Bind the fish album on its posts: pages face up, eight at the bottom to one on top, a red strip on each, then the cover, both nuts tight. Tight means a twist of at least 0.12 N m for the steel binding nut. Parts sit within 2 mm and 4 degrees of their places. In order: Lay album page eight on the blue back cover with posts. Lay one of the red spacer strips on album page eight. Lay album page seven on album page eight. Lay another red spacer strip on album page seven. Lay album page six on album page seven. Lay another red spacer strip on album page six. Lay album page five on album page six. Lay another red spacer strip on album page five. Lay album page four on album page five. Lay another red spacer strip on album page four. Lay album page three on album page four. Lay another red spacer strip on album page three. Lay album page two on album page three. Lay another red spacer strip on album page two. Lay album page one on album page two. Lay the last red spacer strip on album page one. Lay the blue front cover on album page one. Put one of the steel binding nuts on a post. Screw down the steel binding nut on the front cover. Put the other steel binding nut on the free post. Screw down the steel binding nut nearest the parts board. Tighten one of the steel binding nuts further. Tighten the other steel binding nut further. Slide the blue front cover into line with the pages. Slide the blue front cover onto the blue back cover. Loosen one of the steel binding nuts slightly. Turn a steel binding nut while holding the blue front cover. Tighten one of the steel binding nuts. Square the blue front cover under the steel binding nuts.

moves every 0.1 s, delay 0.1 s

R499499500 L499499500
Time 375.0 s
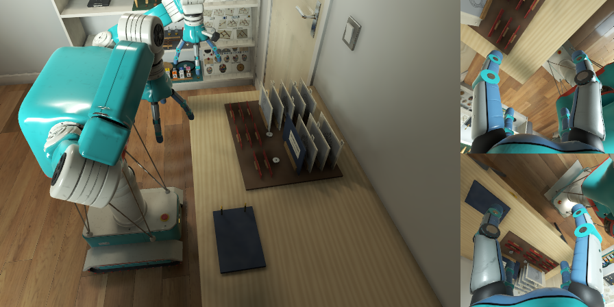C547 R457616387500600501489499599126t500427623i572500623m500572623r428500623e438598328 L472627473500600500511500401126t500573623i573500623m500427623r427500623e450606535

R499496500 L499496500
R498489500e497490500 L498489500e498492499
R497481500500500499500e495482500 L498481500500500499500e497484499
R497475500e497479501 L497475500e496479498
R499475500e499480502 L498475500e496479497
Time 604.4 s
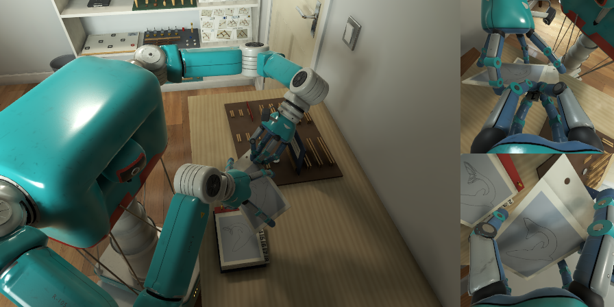C547 R515646354553573543569433528113t500436624i596500608m500562623r405500610e460638271 L517637371444571456417450524003t500507622i508500622m500491622r492500622e518617459

Ri495500504 Li468501471r531502474
Ri495500504r505500504 Li468501471r531502474
Rr505500504 Lt500482488i474501480m500524483r525501482
Ri496500503 Lt500494496i490501494m500509495r509501495
Lt500501500i501500500m500499500r499500500
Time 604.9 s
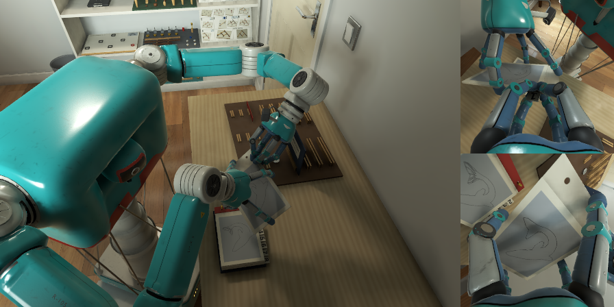C547 R515646354554573543569433528112t500437623i590500614m500562624r411500615e460638271 L517637371444571456417450524003t500507622i508500622m500491622r492500623e518617459

Rr501500500 Lt500502500i502500500m500498500r498500500
Lt500503500i503500500m500497500r497500500
Lt500504500i504500500m500496500r496500500
Rt500504501r502500501 Lt500509500i509500500m500491500r492500500
Lt500509500i509500500m500490500r492500500
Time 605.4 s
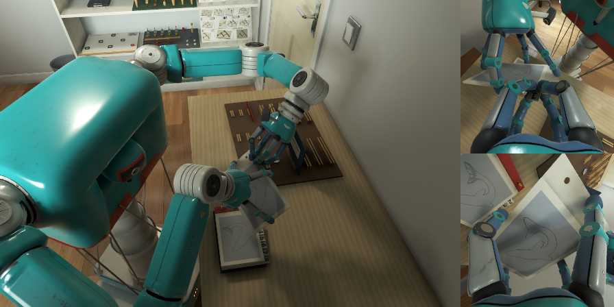C547 R515646354554573543569433528112t500436623i588500616m500561624r413500616e460638271 L517637371444570456417450524011t500511623i511500623m500487622r488500623e518617459

Lt500505500i506500500m500494501r495500500
Lm500499501
L500498501
L504493504
L508487508
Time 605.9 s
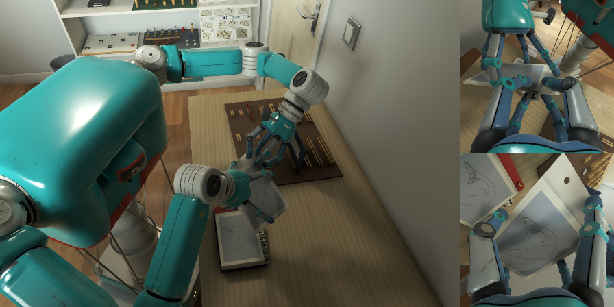C547 R515647354553573543569433528112t500436623i587500616m500561624r414500616e460638271 L517637371444570456417450524026t500519623i519500623m500480623r481500623e518617459

L514481520501502498500
R498499500 L518478534503504496500
R496503498498502504500 L514487547506506494500
R494509494495504508500 L506500556510509491500t500498500i498500500m500502500r502500500
R489518489491507515500 L499510559511511490500t500495498i493500497m500508497r507500497
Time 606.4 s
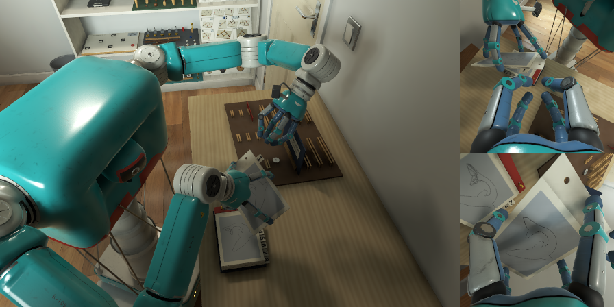C547 R514647353552575541571435528112t500436623i587500616m500561624r414500616e460638271 L525629386446575463416453526025t500519623i519500623m500481623r481500623e517611465

R484526484488509521500 L495516558512511489500t500498500i498500500m500502500r502500500e485491535
R482530481486511524500e503495503 L494519558512511489500t500495498i493500497m500508497r508500497e481484537
R482533480485511524500e506500509 L493518559512511489500t500501501i502500502m500498501r498500501e478483537
R483536482485510524500e507497508 L493519558512511490500r498500501e475483535
R484535484487509522500e507488504 L494519558512511490500e474486533
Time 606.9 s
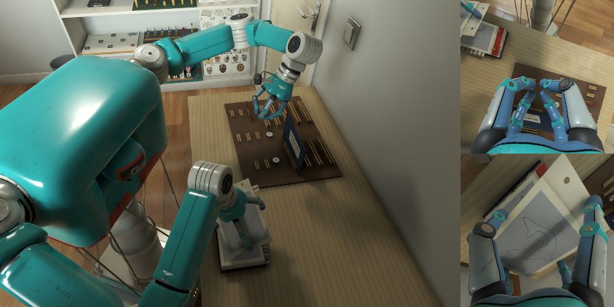C547 R506663343524596515593473524112t500436623i587500616m500561624r415500616e463636275 L523639419459591491414464535014t500514622i513500621m500487621r487500621e507605484

R489528488491507515500e504487501 L493517558512511489500m500498501
R494521493495504508500e502496502 L492519558512511489500
R497511497 L494523559512512489500
R498503500 L495528560512511489500
R499499501500500500500 L497537557510509490500
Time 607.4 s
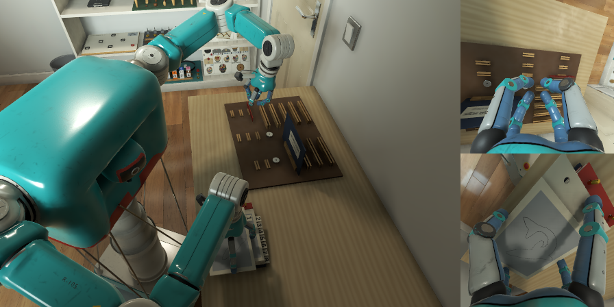C547 R500678337500600500599500515112t500436623i587500616m500561624r415500617e464633276 L520651453479596520416472547020t500516623i517500623m500483623r484500623e490599502

L499545551508508492500
L501545537505505496500
L503540523503502498500
L503526512
L501513505
